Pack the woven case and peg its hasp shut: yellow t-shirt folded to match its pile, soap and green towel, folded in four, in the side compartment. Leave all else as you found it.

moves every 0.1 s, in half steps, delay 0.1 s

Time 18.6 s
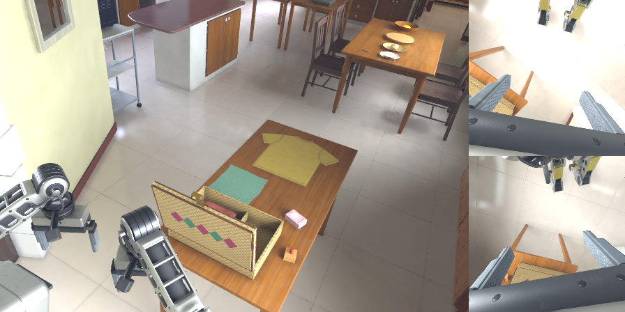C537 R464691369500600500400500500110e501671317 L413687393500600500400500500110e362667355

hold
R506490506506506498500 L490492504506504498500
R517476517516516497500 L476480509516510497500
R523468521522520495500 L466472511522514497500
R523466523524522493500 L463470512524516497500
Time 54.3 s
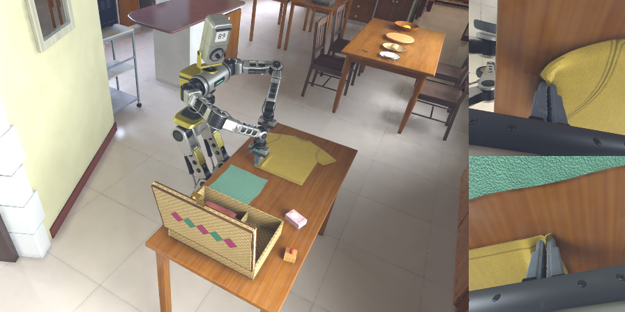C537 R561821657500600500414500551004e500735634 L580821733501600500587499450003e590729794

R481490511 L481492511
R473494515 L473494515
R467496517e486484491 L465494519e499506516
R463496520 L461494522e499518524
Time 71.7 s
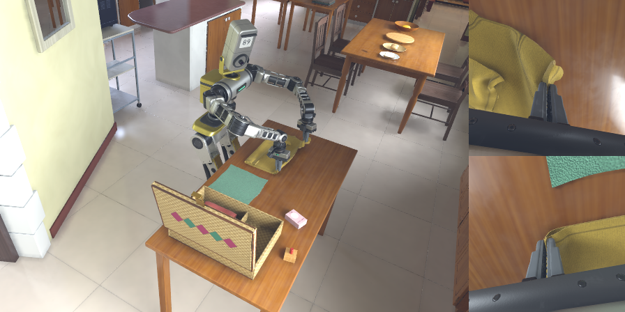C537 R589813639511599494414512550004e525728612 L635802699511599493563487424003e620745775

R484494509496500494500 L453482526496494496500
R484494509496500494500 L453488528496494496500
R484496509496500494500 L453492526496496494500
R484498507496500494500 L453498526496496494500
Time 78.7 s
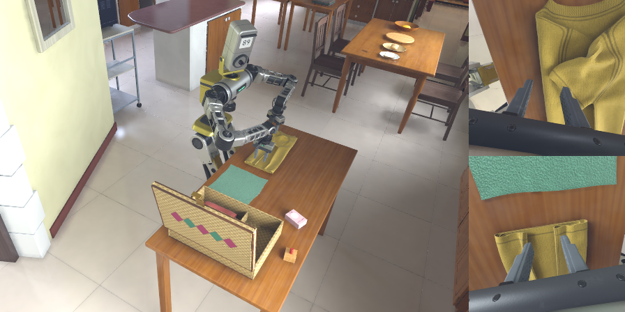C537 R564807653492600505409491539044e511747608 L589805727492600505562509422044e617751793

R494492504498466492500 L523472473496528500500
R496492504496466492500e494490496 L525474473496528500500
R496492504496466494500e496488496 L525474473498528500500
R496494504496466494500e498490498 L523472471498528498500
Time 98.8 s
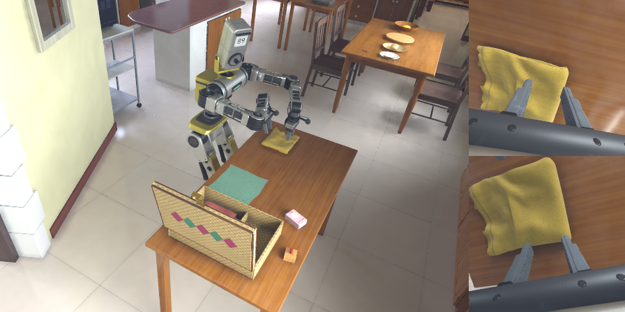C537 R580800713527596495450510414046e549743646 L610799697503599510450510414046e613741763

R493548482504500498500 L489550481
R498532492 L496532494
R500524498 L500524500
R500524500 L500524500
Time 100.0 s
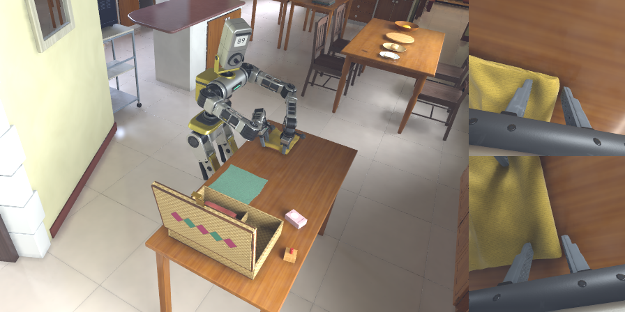C537 R578819709529596498450513414046e543753641 L607819693503599513450513414046e609750756

R502504504 L500504502
R504506508 L500508502
R502506506
hold
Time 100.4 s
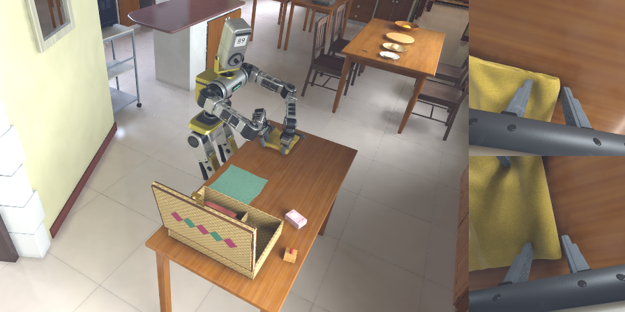C537 R579819710529596498450513414046e544754642 L607820693503599513450513414046e609750756

hold
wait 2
R500500500500500500497 L500502500500500500497
hold
R500500500500500500497
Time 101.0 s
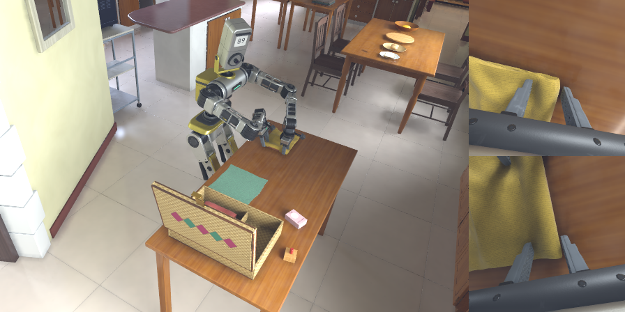C537 R579820710529596498450513414043e544754642 L607820693504599513450513414045e609751756

L500500500500500500497
R500502500500500500497
L500500500500500500497
R500502500500500500497
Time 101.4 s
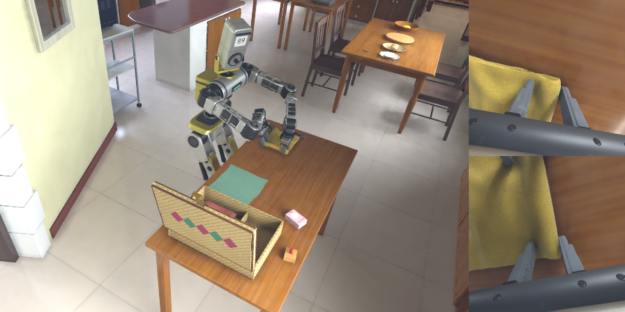C537 R579820710529596498450514414037e544754642 L607820693504599514450514414040e609751756

L500502500500500500497
R500500500500500500497
L500502498500500500497
R500500498500500500497
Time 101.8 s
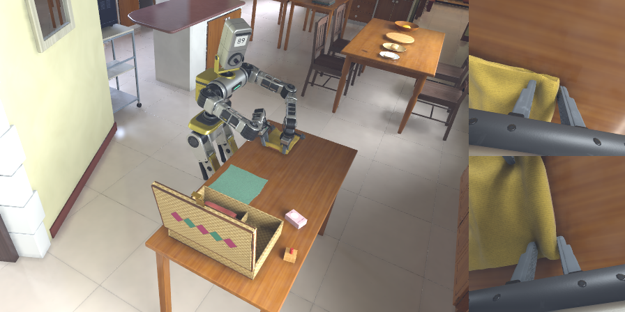C537 R579820710529596499450514414032e544754642 L607820693504599514450514414035e609751756

L500500500500500500497
R500502500500500500497
L500502500500500500497
R500502500500500500497 L500502500
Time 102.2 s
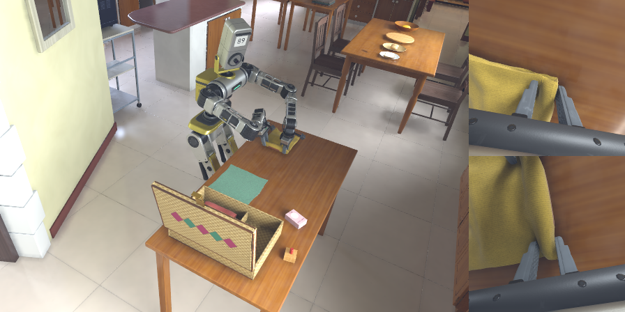C537 R579819710529596499450514414027e544754642 L607820693504599514450514414029e609750756

L500502500500500500497
R500500500500500500497
L500502500498500500497
R500502500500500500497
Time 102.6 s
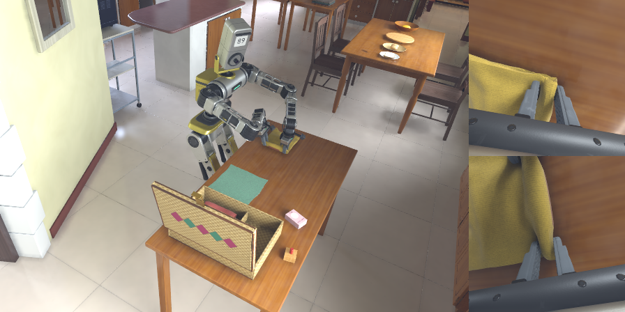C537 R579819710529596499450514414022e544754642 L607820693504599514450514414025e609750756

L502502500500500500497
R500502500500500502497
L500502500500500502497
R502502500500500500497
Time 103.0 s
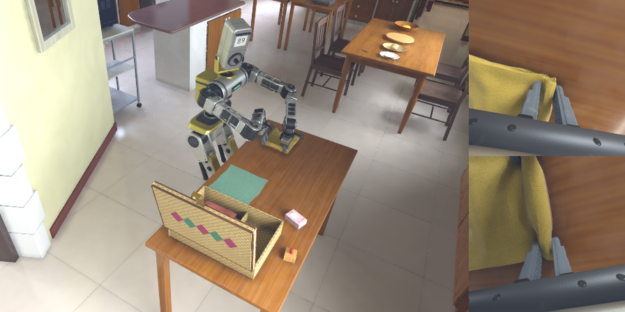C537 R579819710529596499450514415017e544754642 L607820693504599514450514414021e609750756

L500502500500500500497
R500502500500500500497
L500502500500500500497
R500502500500500500497
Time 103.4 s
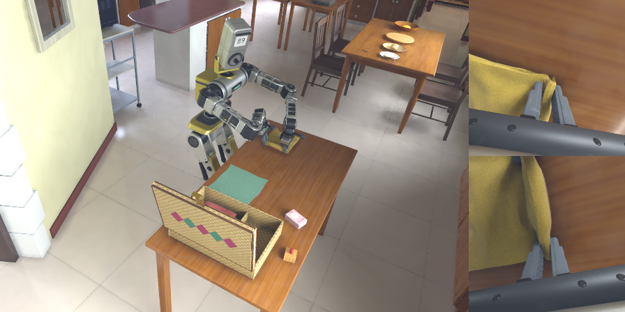C537 R579819710529596499450514415013e544754642 L607820693504599514450514414016e609750756

L500502500500500500497
R500502498500500500497
hold
R500502500
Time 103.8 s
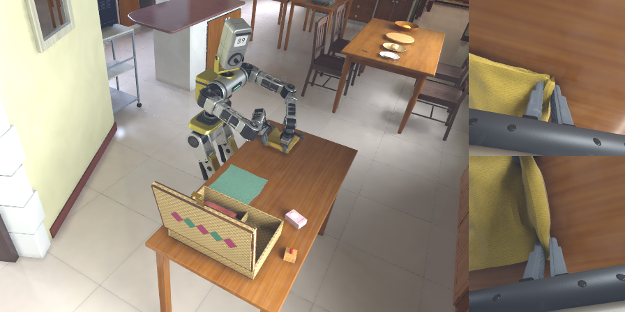C537 R579819710530596499450514415009e544754642 L607820693504599514450514414013e609750756

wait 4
L500502500500500500497
hold
hold
hold
R502490500498500502496 L502490502498500502495
R504476502e512478507 L506476508496500502500
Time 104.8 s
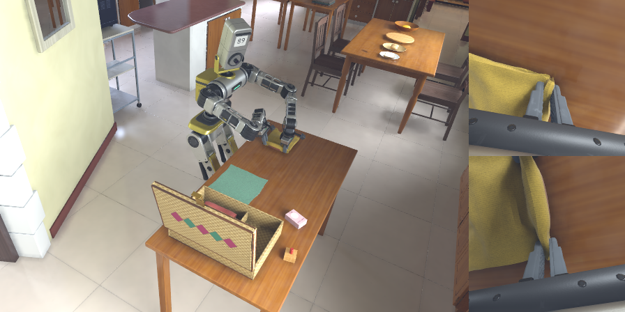C537 R579819710529596499450514415008e544754642 L607819693504599514450514414009e609750756

R506470508496500502500 L508468510496500502496
R505470512 L504468510
R505468512498500502497 L503468512498500502497
R507466512498500502500 L505468512498500502497
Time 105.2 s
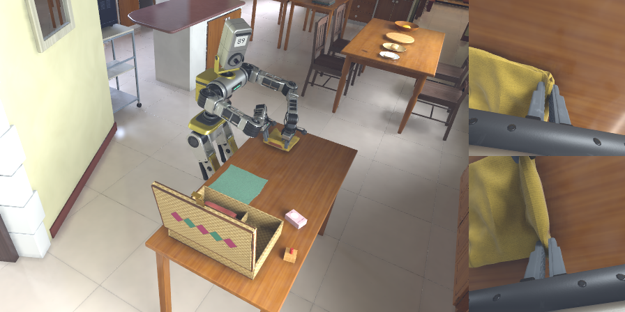C537 R580813711528596496450512414007e546750644 L608813695503599512450511414008e611748760

R507456512496500502500 L507458512496500502497
R507446512496500502500 L507446512496500502497
R507442514496500502500 L507442512498500502497
R507444514496500504500 L506440510498500502497
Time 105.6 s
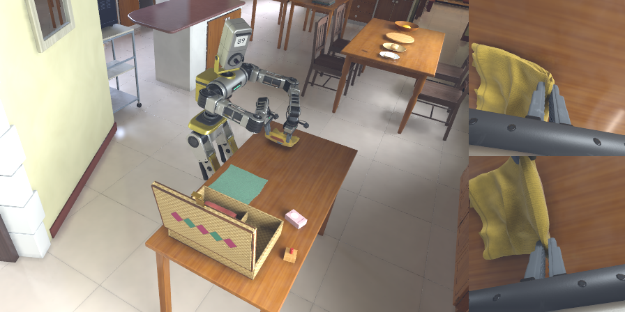C537 R582802714527596494450509414007e549745647 L610803698501600509450508414008e613743765

R507444512 L505442512498500502497
R507444512498500502500 L509442512496500502497
R507444514496500502500 L507442514496500502497
R507444512496500502500 L507440514498500502497
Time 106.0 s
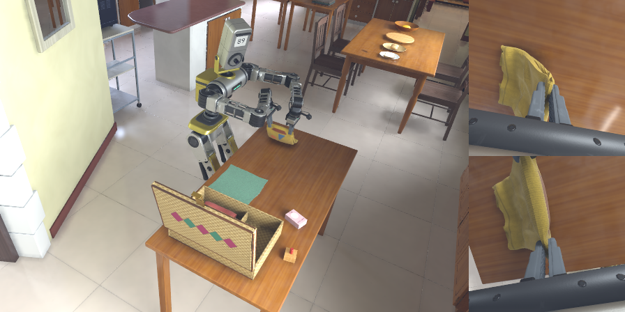C537 R583790717525596492450506414007e552739651 L612790701500600506450505414008e614738769

R507442512496500502500 L507440514498500504497
R509442512496500502500 L507440512498500504497
R509440514496500502500e507452522 L507442512496500502497
R509440512e503436520 L507442512496500502497
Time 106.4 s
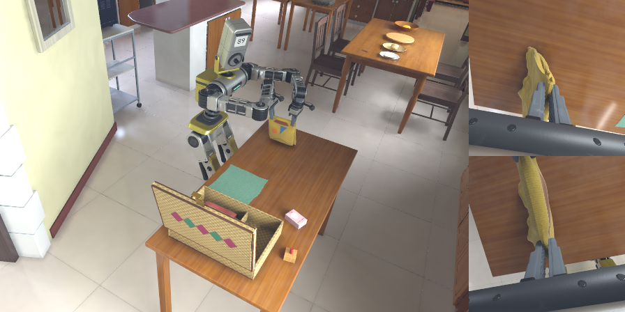C537 R585777720524597489450503414007e554732656 L613777704498600504450502414008e615732773

R510440510496500502500e499434518 L507442512498500502497
R506444508496498502500e495434518 L510444508498500502497e498460510
R504454492496492502500e490452500 L510456500496492502497e496458508
R503464474496484502500 L510464490494484502497e496466502
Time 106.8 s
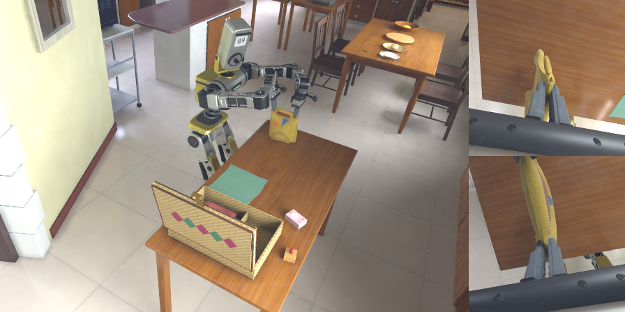C537 R587765722523596487451500413007e554718660 L615764706497600501450499413008e615725776

R504468462494480502500 L511468482494480502497e498484492
R504468462494480502500 L509470482496480502497e499490488
R506470462494480502500 L509470484496480502497e496486490
R506470462494480502500 L509468484494480500497
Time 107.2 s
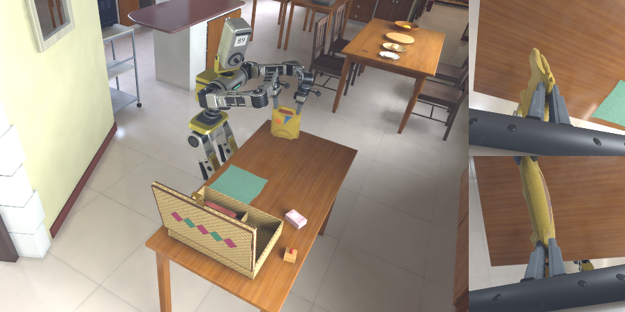C537 R587758714523596486464496407007e551713655 L617758703495600497464495407008e614720775

R506468462494480502500e479474473 L509468484494480500497
R506466462494480500500e473458475 L509468484494480502497
R504466462494480500500 L509468484494480502497
R504468460494480502500 L511468484494480502497
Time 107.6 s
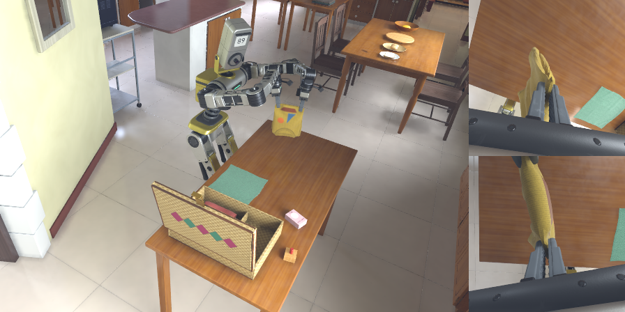C537 R588751706525596486479491403007e547707649 L619751699495600492478491403008e613717773

R506468460494480502500 L511470484494480502497
R506470460494480502500 L509470484494478500497
R504472462494480502500e475480477 L509468484494478500497
R504472462494480502500e471472479 L511468486494480502497
